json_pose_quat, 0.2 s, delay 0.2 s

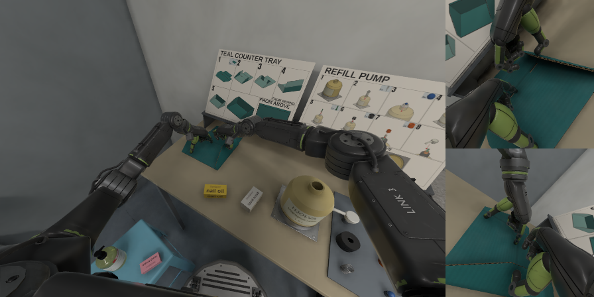R 622 89 844, 12 16 -98, 56 80 20, 28, tips 15 17 107, 16 75 107, 6 44 75, -10 41 66, -21 39 60. L 623 191 812, 2 0 -100, -71 71 -1, 73, tips 15 14 123, 15 -105 124, 6 -43 74, -10 -40 67, -21 -39 60. Base. Head 8 45. Camera 101 12 1339, 70 10 -71, 14 -99 0
{"right": {"position": [0.622, 0.089, 0.844], "rotation": [0.033, 0.301, 0.948, 0.095], "gripper": 0.028, "thumb": [0.015, 0.017, 0.107], "index": [0.016, 0.075, 0.107], "middle": [0.006, 0.044, 0.075], "ring": [-0.010, 0.041, 0.066], "little": [-0.021, 0.039, 0.060]}, "left": {"position": [0.623, 0.191, 0.812], "rotation": [0.007, -0.384, 0.923, -0.003], "gripper": 0.073, "thumb": [0.015, 0.014, 0.123], "index": [0.015, -0.105, 0.124], "middle": [0.006, -0.043, 0.074], "ring": [-0.010, -0.040, 0.067], "little": [-0.021, -0.039, 0.060]}, "base": [0.000, 0.000, 0.000], "head": [0.138, 0.786]}

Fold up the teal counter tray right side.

{"right": {"position": [0.603, 0.058, 0.839], "rotation": [0.012, 0.265, 0.964, 0.034], "gripper": 0.025, "thumb": [0.015, 0.015, 0.106], "index": [0.018, 0.067, 0.107], "middle": [0.006, 0.043, 0.075]}, "left": {"position": [0.619, 0.191, 0.797], "rotation": [0.001, -0.387, 0.922, -0.001], "gripper": 0.057, "thumb": [0.023, -0.008, 0.127], "index": [0.015, -0.091, 0.127], "middle": [0.006, -0.044, 0.075]}, "head": [0.136, 0.786]}
